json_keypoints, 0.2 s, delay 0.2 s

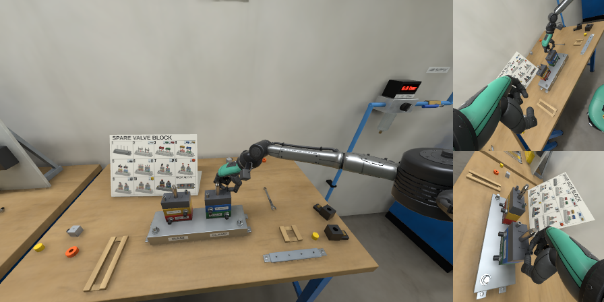R 546 -67 160, 0 -1 -100, 49 87 -1, 2, tips 18 35 106, 18 60 108, 6 44 74, -10 40 66, -21 39 60. L 270 328 447, 0 0 -100, -86 51 0, 12, tips 17 -28 106, 17 -67 108, 6 -44 74, -10 -40 66, -21 -39 59. Base. Camera 114 -11 600, 85 -10 -52, -11 -99 1
{"right": {"points": [546.5, -65.1, 280.3, 541.0, -76.1, 160.4, 551.5, -57.1, 160.1], "thumb": [17.8, 34.9, 106.4], "index": [18.3, 59.6, 107.6], "middle": [6.2, 43.5, 74.2], "ring": [-9.5, 40.4, 65.6], "little": [-21.2, 39.2, 59.5]}, "left": {"points": [270.0, 328.4, 566.6, 256.1, 336.2, 446.6, 283.9, 319.9, 446.6], "thumb": [17.2, -27.9, 106.2], "index": [17.2, -66.6, 108.0], "middle": [6.3, -43.5, 74.0], "ring": [-9.8, -40.2, 65.7], "little": [-21.0, -38.7, 59.3]}, "base": [0.0, 0.0, 0.000]}

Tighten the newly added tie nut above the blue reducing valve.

{"right": {"points": [548.2, -64.8, 280.4, 543.3, -74.5, 160.5, 551.0, -56.0, 160.4], "thumb": [19.9, 51.6, 94.7], "index": [21.8, 40.5, 95.8], "middle": [6.3, 43.6, 69.5], "ring": [-9.5, 40.4, 61.5], "little": [-20.3, 39.3, 56.2]}, "left": {"points": [270.5, 328.8, 566.2, 256.5, 336.7, 446.2, 284.4, 320.3, 446.2], "thumb": [17.1, -27.8, 106.2], "index": [17.1, -66.3, 108.0], "middle": [6.0, -43.7, 74.6], "ring": [-10.0, -40.0, 65.3], "little": [-20.7, -38.8, 59.3]}}
